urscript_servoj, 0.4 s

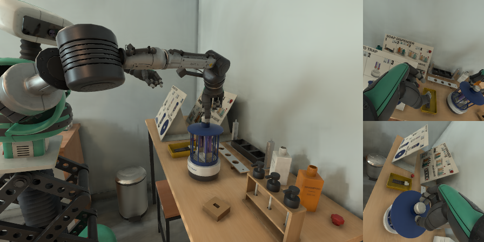R joints -50 127 57 78 135 -60 -46, 586 -267 239, 0 0 -100, 55 84 0, 37, tips 15 20 124, 24 72 125, 6 72 125, -9 40 63, -22 40 56. L joints 99 61 -74 128 -119 56 -71, 506 54 325, 21 -74 -64, -96 -27 0, 17, tips 15 -25 124, 16 -69 125, 7 -43 74, -10 -40 66, -22 -39 60. Torso joints 234. Camera 210 -812 442, 42 85 -31, 90 -44 0
servoj([-0.8784, 2.2109, 0.9876, 1.3601, 2.3547, -1.0404, -0.7983]) # right
rq_move(156) # right
set_thumb([0.015, 0.020, 0.124]) # right
set_index([0.024, 0.072, 0.125]) # right
set_middle([0.006, 0.072, 0.125]) # right
set_ring([-0.009, 0.040, 0.063]) # right
set_little([-0.022, 0.040, 0.056]) # right
servoj([1.7201, 1.0722, -1.2995, 2.2291, -2.0715, 0.9775, -1.2392]) # left
rq_move(211) # left
set_thumb([0.015, -0.025, 0.124]) # left
set_index([0.016, -0.069, 0.125]) # left
set_middle([0.007, -0.043, 0.074]) # left
set_ring([-0.010, -0.040, 0.066]) # left
set_little([-0.022, -0.039, 0.060]) # left
set_torso([0.234])

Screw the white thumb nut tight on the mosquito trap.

servoj([-1.0922, 2.4360, 1.1491, 0.9013, 2.5469, -1.5416, -1.5140]) # right
rq_move(157) # right
set_middle([0.006, 0.073, 0.125]) # right
set_ring([-0.010, 0.040, 0.066]) # right
set_little([-0.022, 0.040, 0.058]) # right
servoj([1.7215, 1.0718, -1.2986, 2.2328, -2.0723, 0.9798, -1.2362]) # left
set_index([0.015, -0.069, 0.125]) # left
set_middle([0.006, -0.044, 0.074]) # left
set_ring([-0.010, -0.040, 0.065]) # left
set_little([-0.021, -0.039, 0.059]) # left
